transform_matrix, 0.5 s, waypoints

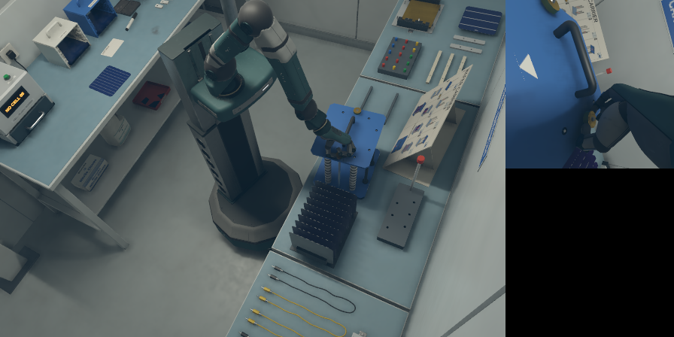R 529 94 248, 25 -30 -92, 77 63 0, 12, tips 17 28 107, 17 66 109, 6 43 74. Base. Camera 1046 -545 1564, -47 26 -85, 68 71 -16
matrix: -0.583 0.773 0.249 0.529 0.714 0.634 -0.298 0.094 -0.388 0.004 -0.922 0.248; gripper: 0.012; thumb: 0.017 0.028 0.107; index: 0.017 0.066 0.109; middle: 0.006 0.043 0.074
base: 0.000 0.000 0.000

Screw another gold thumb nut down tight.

matrix: -0.583 0.774 0.248 0.530 0.714 0.633 -0.298 0.094 -0.388 0.004 -0.922 0.248; gripper: 0.000; thumb: 0.019 0.045 0.100; index: 0.020 0.050 0.100; middle: 0.006 0.043 0.068
